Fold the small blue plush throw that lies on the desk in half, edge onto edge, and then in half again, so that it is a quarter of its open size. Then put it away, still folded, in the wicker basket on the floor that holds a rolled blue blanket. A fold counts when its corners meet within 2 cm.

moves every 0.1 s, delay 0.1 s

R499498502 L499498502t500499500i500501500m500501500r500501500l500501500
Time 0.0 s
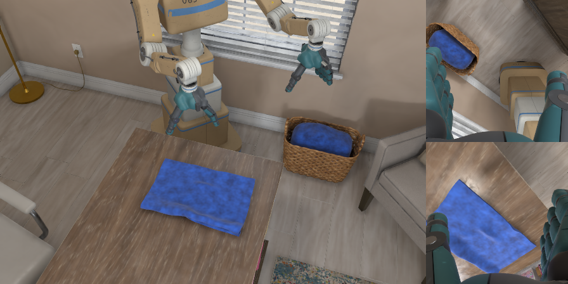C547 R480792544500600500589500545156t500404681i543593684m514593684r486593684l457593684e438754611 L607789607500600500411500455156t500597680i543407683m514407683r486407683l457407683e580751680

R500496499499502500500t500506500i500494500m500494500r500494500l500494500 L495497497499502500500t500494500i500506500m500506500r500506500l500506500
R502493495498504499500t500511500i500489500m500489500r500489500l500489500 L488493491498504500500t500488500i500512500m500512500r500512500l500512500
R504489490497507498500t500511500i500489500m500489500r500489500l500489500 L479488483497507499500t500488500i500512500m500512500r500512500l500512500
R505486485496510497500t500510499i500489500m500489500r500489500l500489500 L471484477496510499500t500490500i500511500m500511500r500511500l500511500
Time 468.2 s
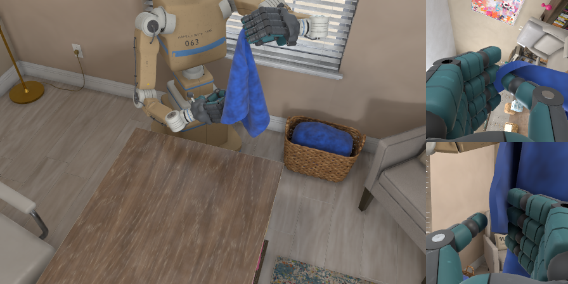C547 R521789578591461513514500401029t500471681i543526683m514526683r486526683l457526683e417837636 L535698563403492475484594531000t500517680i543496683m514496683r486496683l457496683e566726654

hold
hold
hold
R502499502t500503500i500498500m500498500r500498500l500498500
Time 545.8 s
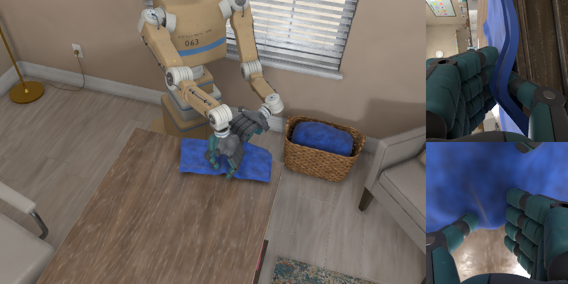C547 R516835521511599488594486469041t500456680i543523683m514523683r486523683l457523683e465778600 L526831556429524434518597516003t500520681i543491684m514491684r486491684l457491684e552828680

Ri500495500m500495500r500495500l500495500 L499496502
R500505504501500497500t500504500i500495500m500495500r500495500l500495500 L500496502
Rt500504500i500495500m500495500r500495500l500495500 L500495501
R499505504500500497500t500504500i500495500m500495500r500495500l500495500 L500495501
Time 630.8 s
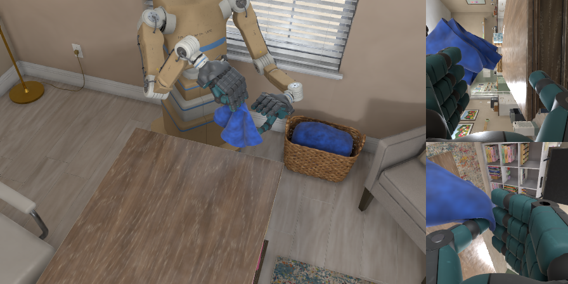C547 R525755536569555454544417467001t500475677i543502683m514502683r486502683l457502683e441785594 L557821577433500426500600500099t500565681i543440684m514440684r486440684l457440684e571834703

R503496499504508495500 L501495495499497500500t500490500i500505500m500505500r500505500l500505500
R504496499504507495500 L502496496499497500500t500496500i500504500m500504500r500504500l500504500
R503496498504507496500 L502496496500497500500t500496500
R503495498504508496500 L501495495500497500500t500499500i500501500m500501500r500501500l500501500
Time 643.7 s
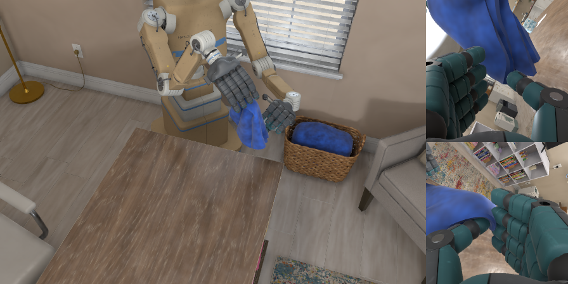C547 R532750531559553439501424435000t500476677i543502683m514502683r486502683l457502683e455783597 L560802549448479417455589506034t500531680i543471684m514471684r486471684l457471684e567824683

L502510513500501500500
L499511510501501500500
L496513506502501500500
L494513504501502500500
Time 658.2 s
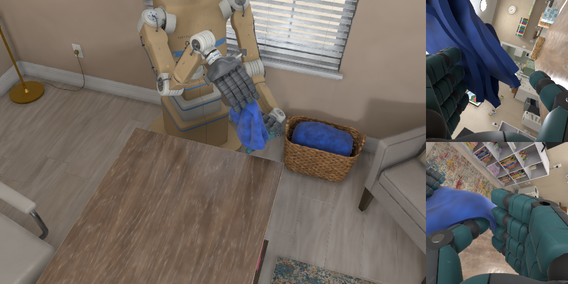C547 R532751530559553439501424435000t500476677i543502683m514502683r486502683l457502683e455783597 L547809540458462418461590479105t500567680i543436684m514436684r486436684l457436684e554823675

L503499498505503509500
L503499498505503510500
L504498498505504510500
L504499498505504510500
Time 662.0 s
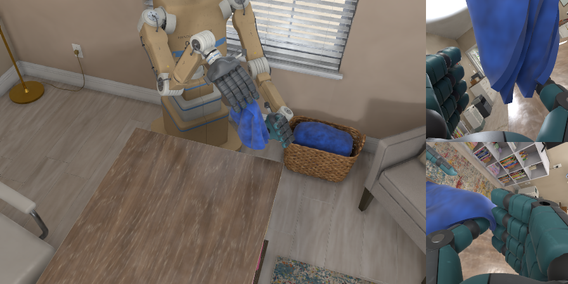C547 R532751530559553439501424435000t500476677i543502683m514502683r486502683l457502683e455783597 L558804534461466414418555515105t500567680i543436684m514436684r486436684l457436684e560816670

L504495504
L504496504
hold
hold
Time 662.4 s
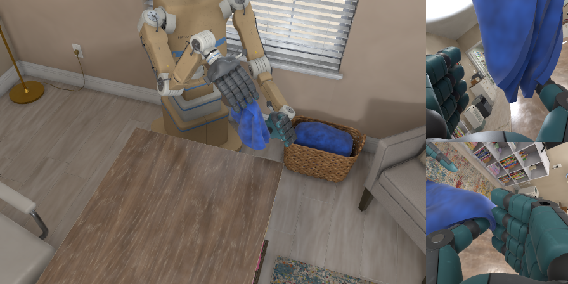C547 R532751530559553439501424435000t500476677i543502683m514502683r486502683l457502683e455783597 L560804534461466414418555515105t500567680i543436684m514436684r486436684l457436684e561816671

hold
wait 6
Lt500498500i500502500m500502500r500502500l500502500
L498498503t500492500i500508500m500508500r500508500l500508500
L497499503t500488500i500512500m500512500r500512500l500512500
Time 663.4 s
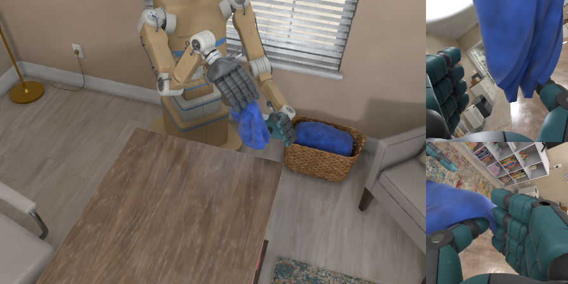C547 R532751530559553439501424435000t500476677i543502683m514502683r486502683l457502683e455783597 L560804534461466414418555515104t500566680i543437684m514437684r486437684l457437684e561816671

L496499503t500488500i500512500m500512500r500512500l500512500
L497499504t500488500i500512500m500512500r500512500l500512500
L497499504t500488500i500512500m500512500r500512500l500512500
L497499503t500488500i500512500m500512500r500512500l500512500
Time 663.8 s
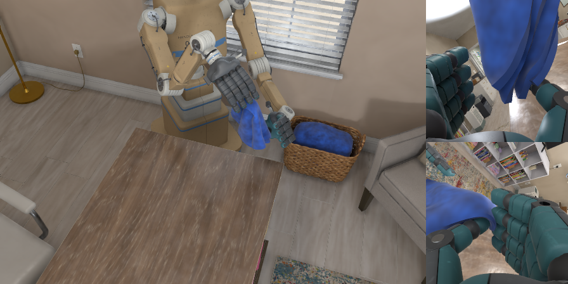C547 R532751530559553439501424435000t500476677i543502683m514502683r486502683l457502683e455783597 L559804535461466414418555515078t500554681i543451684m514451684r486451684l457451684e560817671

L497498503t500488500i500512500m500512500r500512500l500512500
L497498503t500488500i500505500m500505500r500505500l500505500
L497499504t500495500i500505500m500505500r500505500l500505500
L497499504t500495500i500504500m500504500r500504500l500504500
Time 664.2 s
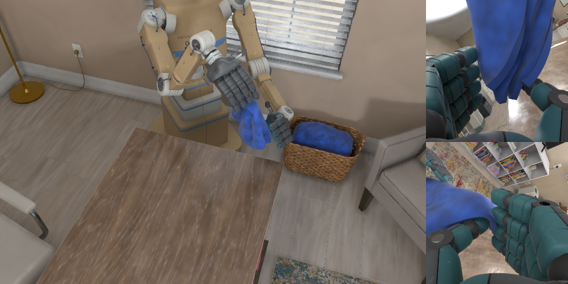C547 R532751530559553439501424435000t500476677i543502683m514502683r486502683l457502683e455783597 L558805535461466414418555515055t500543681i543462684m514462684r486462684l457462684e559818672

L497499503t500496499i500502500m500502500r500502500l500502500
L497499503t500486497i500505499m500505499r500505499l500505499
L497499503t500479494i500509498m500509498r500509498l500509498
L497499503t500483495i500508498m500508498r500508498l500508498
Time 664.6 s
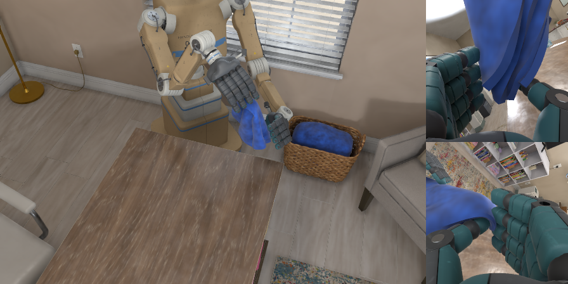C547 R532751530559553439501424435000t500476677i543502683m514502683r486502683l457502683e455783597 L557806535461466414418555515044t500536680i543466683m514466683r486466683l457466683e559818672

L497499503t500491498i500506499m500506499r500506499l500506499
L497499504t500498501i500503500m500503500r500503500l500503500
L497499504t500503502i500501501m500501501r500501501l500501501
L497499503t500504502
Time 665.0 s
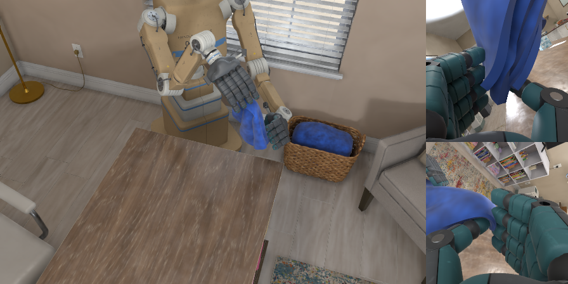C547 R532751530559553439501424435000t500476677i543502683m514502683r486502683l457502683e455783597 L556806536461466414418555515025t500524677i543473682m514473682r486473682l457473682e558819672

L497499503t500504502
L497499503
L498499504t500503501
Lt500503501
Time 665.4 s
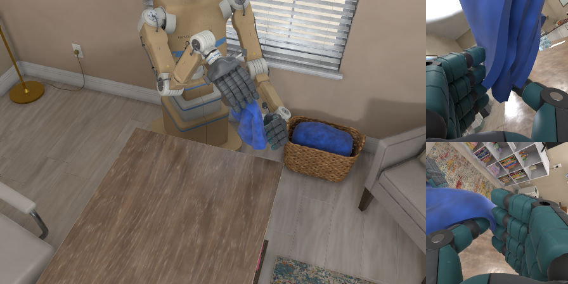C547 R532751530559553439501424435000t500476677i543502683m514502683r486502683l457502683e455783597 L555807536461466414418555515029t500528679i543473683m514473683r486473683l457473683e557820673

hold
L499497502
hold
hold
hold
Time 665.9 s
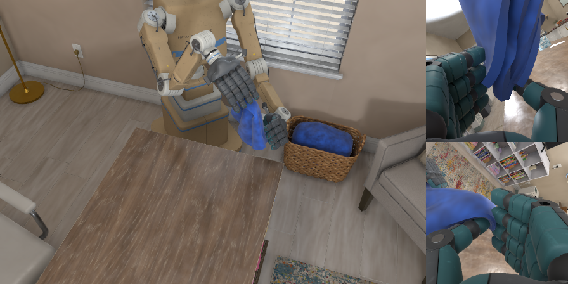C547 R532751530559553439501424435000t500476677i543502683m514502683r486502683l457502683e455783597 L555807536461466414418555515031t500530680i543473683m514473683r486473683l457473683e557820673

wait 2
L498498503t500496499i500502500m500502500r500502500l500502500
Lt500488496i500505499m500505499r500505499l500505499
L498498503t500479493i500509498m500509498r500509498l500509498
L498498503t500479492i500509497m500509497r500509497l500509497
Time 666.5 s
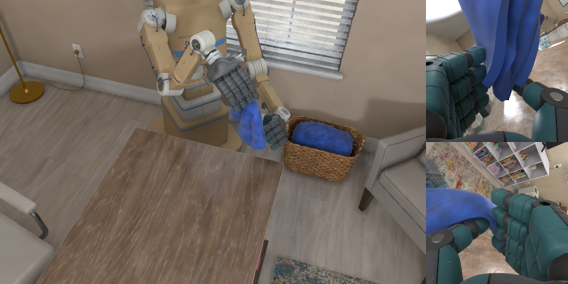C547 R532751530559553439501424435000t500476677i543502683m514502683r486502683l457502683e455783597 L555807536461466414418555515023t500525678i543476683m514476683r486476683l457476683e557820673

L497499503t500483494i500508498m500508498r500508498l500508498
L497499503t500488496i500507499m500507499r500507499l500507499
L497499503
Lt500490497i500507499m500507499r500507499l500507499
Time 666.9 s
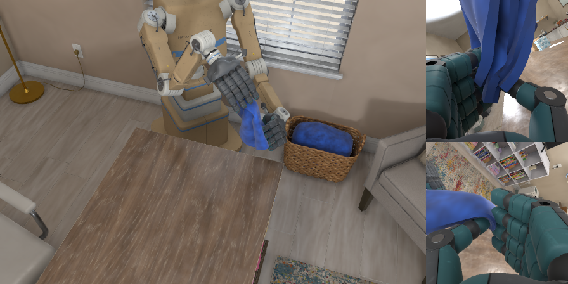C547 R532751530559553439501424435000t500476677i543502683m514502683r486502683l457502683e455783597 L554808536461466414418555515006t500514675i543482681m514482681r486482681l457482681e557820673

L498499503t500488495i500507498m500507498r500507498l500507498
L497499503t500488495i500507498m500507498r500507498l500507498
L497499503t500487495i500507498m500507498r500507498l500507498
hold
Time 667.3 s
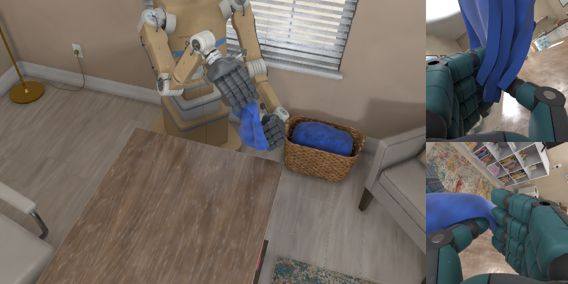C547 R532751530559553439501424435000t500476677i543502683m514502683r486502683l457502683e455783597 L553808536461466414418555515005t500514676i543483682m514483682r486483682l457483682e556821673

Li500507498m500507498r500507498l500507498
L499498503i500508498m500508498r500508498l500508498
hold
L499498502t500486494
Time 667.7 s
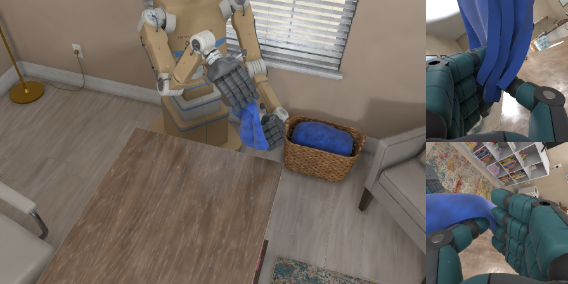C547 R532751530559553439501424435000t500476677i543502683m514502683r486502683l457502683e455783597 L553809536461466414418555515005t500514676i543484682m514484682r486484682l457484682e556821673

Lt500485494i500508497m500508497r500508497l500508497
hold
hold
hold
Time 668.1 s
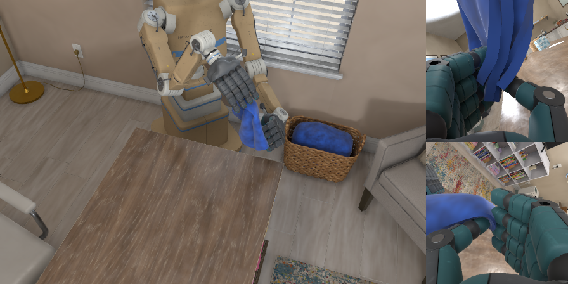C547 R532751530559553439501424435000t500476677i543502683m514502683r486502683l457502683e455783597 L553809536461466414418555515004t500514676i543484683m514484683r486484683l457484683e556821673

Lm500509497
hold
L500497503t500487495i500507498m500507498r500507498l500507498
L501497503t500502500i500495500m500495500r500495500l500495500
L502496503t500523504i500482501m500482501r500482501l500482501
L503495502t500532504i500474501m500474501r500474501l500474501
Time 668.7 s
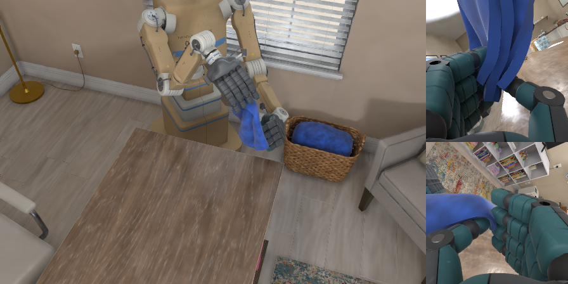C547 R532751530559553439501424435000t500476677i543502683m514502683r486502683l457502683e455783597 L553808536461466414418555515008t500515677i543481683m514481683r486481683l457481683e556821673

L503495502t500535503i500477500m500474500r500476500l500477500
L503495503t500522501m500485500
L503495503
L503495502t500504500i500498500m500498500r500498500l500498500
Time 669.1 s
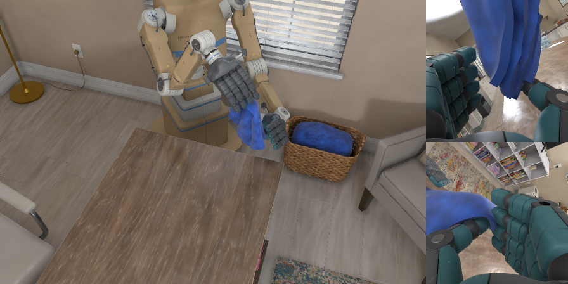C547 R532751530559553439501424435000t500476677i543502683m514502683r486502683l457502683e455783597 L555807536461466414418555515064t500546680i543456683m514456683r486456683l457456683e557820673

L502495502
L502495502t500501500
L503496503
L503496503
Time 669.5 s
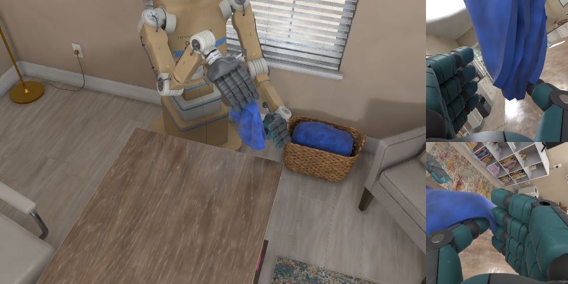C547 R532751530559553439501424435000t500476677i543502683m514502683r486502683l457502683e455783597 L556807536461466414418555515067t500548680i543455683m514455683r486455683l457455683e558819673

L502496503
L502495502
L502495502
L503495502
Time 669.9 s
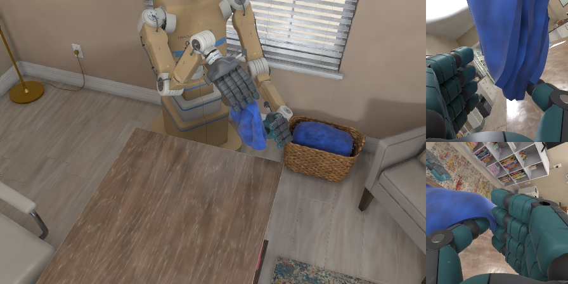C547 R532751530559553439501424435000t500476677i543502683m514502683r486502683l457502683e455783597 L558806536461466414418555515067t500548680i543455683m514455683r486455683l457455683e559819673

L503496503
L503496503
L502496502
L502495502
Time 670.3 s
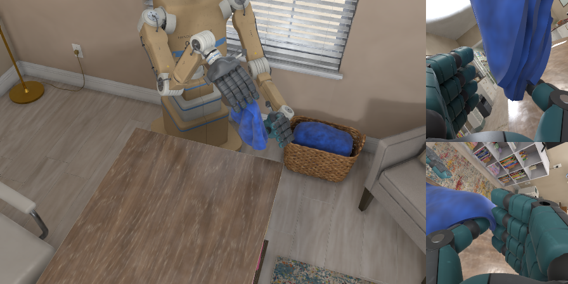C547 R532751530559553439501424435000t500476677i543502683m514502683r486502683l457502683e455783597 L559805536461466414418555515067t500548680i543455683m514455683r486455683l457455683e560818672

L502495503
hold
hold
L499498502
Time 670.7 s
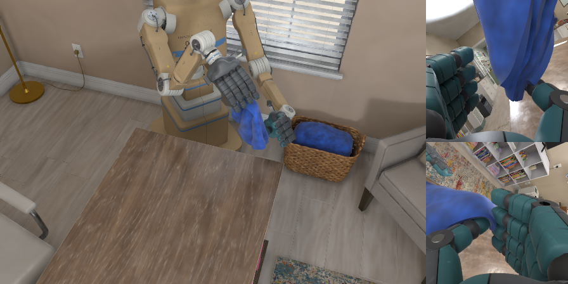C547 R532751531559553439501424435000t500476677i543502683m514502683r486502683l457502683e455783597 L560804536461466414418555515067t500548680i543455683m514455683r486455683l457455683e561818672

hold
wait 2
L500496502t500502500i500498500m500498500r500498500l500498500
L501496502t500507500i500493500m500493500r500493500l500493500
L502496502t500513500i500487500m500487500r500487500l500487500
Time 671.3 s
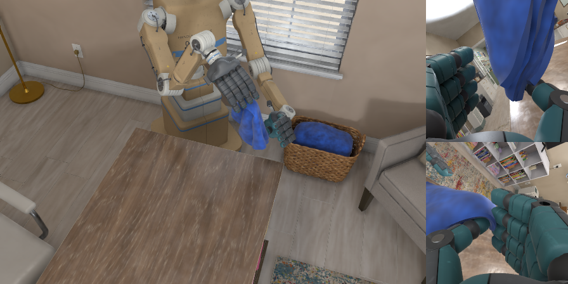C547 R532751530559553439501424435000t500476677i543502683m514502683r486502683l457502683e455783597 L560804536461466414418555515070t500549680i543453683m514453683r486453683l457453683e561817672

L502496503t500517500i500483500m500483500r500483500l500483500
L502495502t500520500i500482500m500482500r500482500l500482500
L502496502i500487500m500487500r500487500l500487500
L501496502
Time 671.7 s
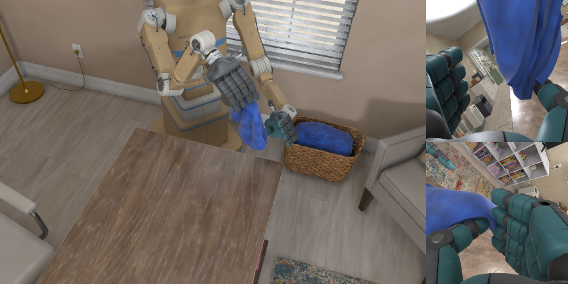C547 R532751531559553439501424435000t500476677i543502683m514502683r486502683l457502683e455783597 L562803535461466414418555515107t500567681i543434684m514434684r486434684l457434684e562817672

L501496502
L501495502
L502495503
L502496503
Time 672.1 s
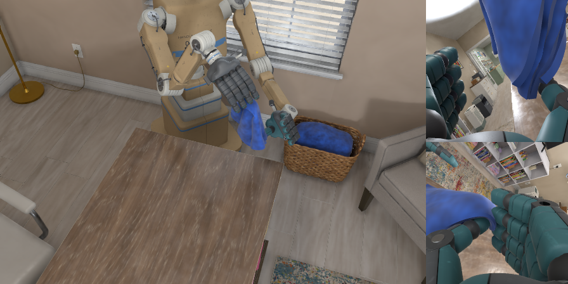C547 R532751530559553439501424435000t500476677i543502683m514502683r486502683l457502683e455783597 L563803535461466414418555515114t500572681i543431684m514431684r486431684l457431684e562816671

L502496502
L501496502
L501496502
L501496502
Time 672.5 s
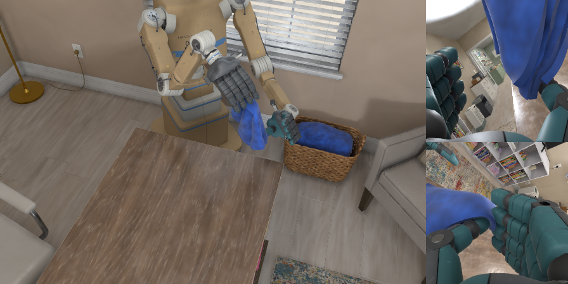C547 R532751530559553439501424435000t500476677i543502683m514502683r486502683l457502683e455783597 L564802535461466414418555515115t500572681i543431684m514431684r486431684l457431684e563815671

L502495502
L502495502
L501496503
L500497503
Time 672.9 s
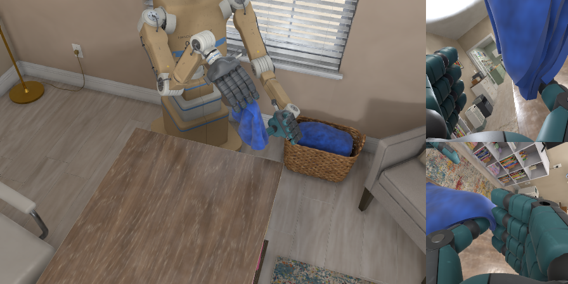C547 R532751530559553439501424435000t500476677i543502683m514502683r486502683l457502683e455783597 L565801535461466414418555515115t500572681i543431684m514431684r486431684l457431684e564814671

hold
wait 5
L497498503t500496500i500504500m500504500r500504500l500504500
L496499503t500490500i500510500m500510500r500510500l500510500
L495500503t500489500i500511500m500511500r500511500l500511500
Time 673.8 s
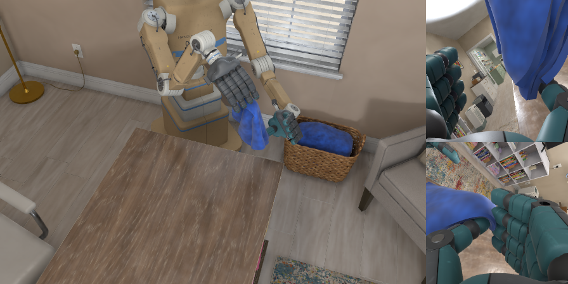C547 R532751531559553439501424435000t500476677i543502683m514502683r486502683l457502683e455783597 L565802535461466414418555515112t500571681i543433684m514433684r486433684l457433684e563815671

L495500503t500489500i500511500m500511500r500511500l500511500
L495500504t500489500i500511500m500511500r500511500l500511500
L495500504t500489500i500512500m500512500r500512500l500512500
L495500503t500488500i500512500m500512500r500512500l500512500
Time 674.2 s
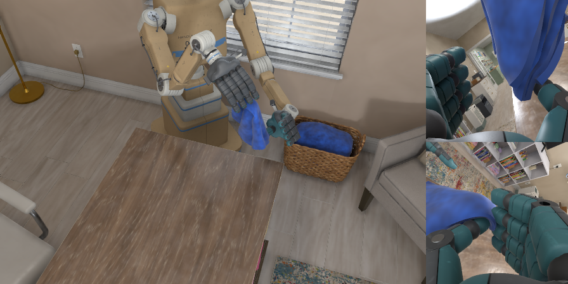C547 R532751530559553439501424435000t500476677i543502683m514502683r486502683l457502683e455783597 L563803535461466414418555515087t500559681i543446684m514446684r486446684l457446684e562816671

L496500503t500488500i500512500m500512500r500512500l500512500
L496500503t500488500i500510500m500510500r500510500l500510500
L495500503t500489500i500505500m500505500r500505500l500505500
L495500503t500495500i500504500m500504500r500504500l500504500
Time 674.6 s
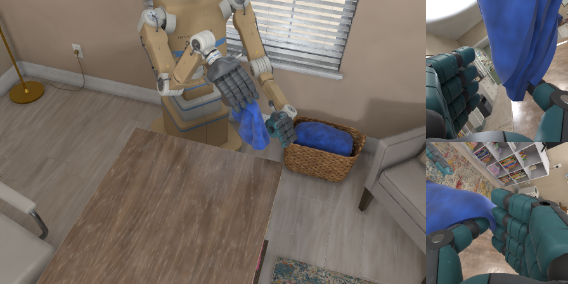C547 R532751530559553439501424435000t500476677i543502683m514502683r486502683l457502683e455783597 L561804535461466414418555515062t500547681i543460684m514460684r486460684l457460684e561817672

L495500504t500495500
L495499504t500497499i500503499m500503499r500503499l500503499
L496499503t500497500i500501500m500501500r500501500l500501500
L496500503
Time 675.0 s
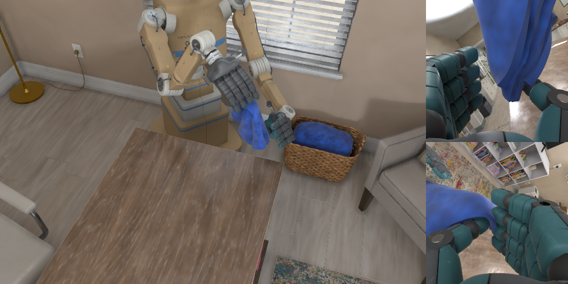C547 R532751531559553439501424435000t500476677i543502683m514502683r486502683l457502683e455783597 L560805536461466414418555515054t500543680i543463683m514463683r486463683l457463683e560818672

L496500503t500499500
L495500503
L495500503
L495500503
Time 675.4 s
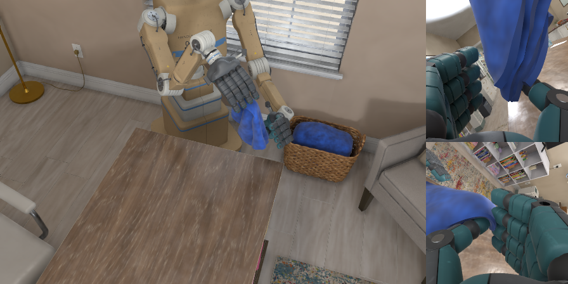C547 R532751530559553439501424435000t500476677i543502683m514502683r486502683l457502683e455783597 L558806536461466414418555515053t500541680i543462684m514462684r486462684l457462684e559819672

L496500503
L496500503
L496500503
L497499503
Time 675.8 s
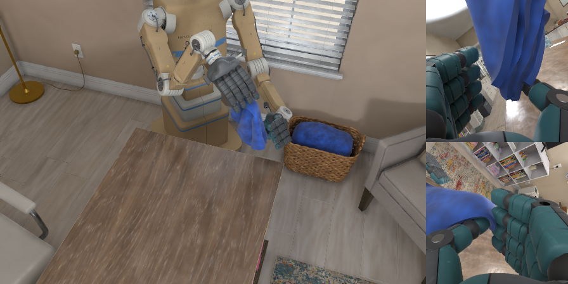C547 R532751530559553439501424435000t500476677i543502683m514502683r486502683l457502683e455783597 L557807536461466414418555515053t500541680i543462684m514462684r486462684l457462684e558819673

L498498503
hold
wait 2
L499497504
L499496506
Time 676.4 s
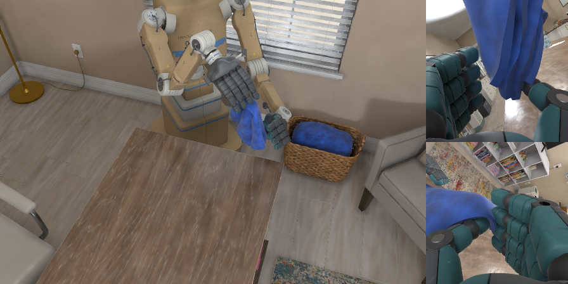C547 R532751530559553439501424435000t500476677i543502683m514502683r486502683l457502683e455783597 L556807536461466414418555515053t500541680i543462684m514462684r486462684l457462684e558820673

L499495507
L499495507
L498495508
L498496508
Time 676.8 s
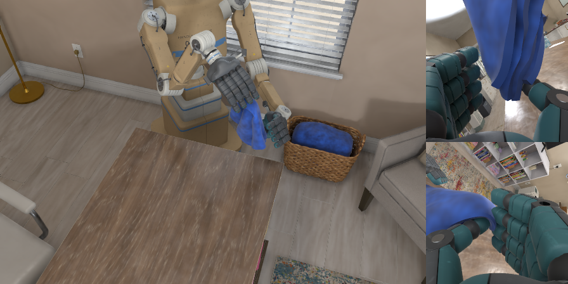C547 R532750531559553439501424435000t500476677i543502683m514502683r486502683l457502683e455783597 L556806538461466414418555515053t500541680i543462684m514462684r486462684l457462684e558822676

L498495507
L499495507
L499496507
L499496506
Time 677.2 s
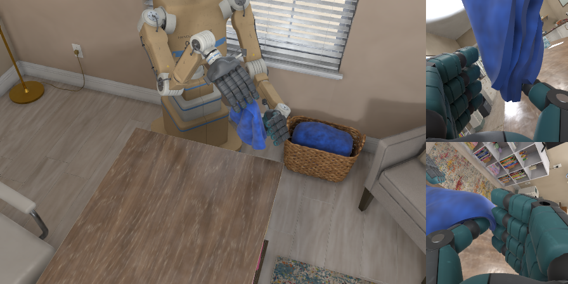C547 R532751530559553439501424435000t500476677i543502683m514502683r486502683l457502683e455783597 L556805541461466414418555515053t500541680i543462684m514462684r486462684l457462684e557825678

hold
hold
hold
hold
hold
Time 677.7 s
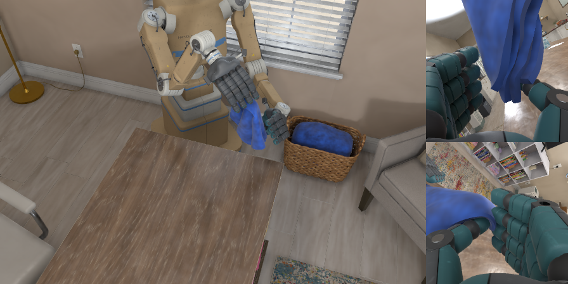C547 R532751530559553439501424435000t500476677i543502683m514502683r486502683l457502683e455783597 L555805541461466414418555515053t500541680i543462684m514462684r486462684l457462684e557825678

L499498502t500495500i500505500m500505500r500505500l500505500
L498498502i500506500m500506500r500506500l500506500
L497498502t500495500
L497499502t500495500i500506500m500506500r500506500l500506500
Lt500495500i500506500m500506500r500506500l500506500
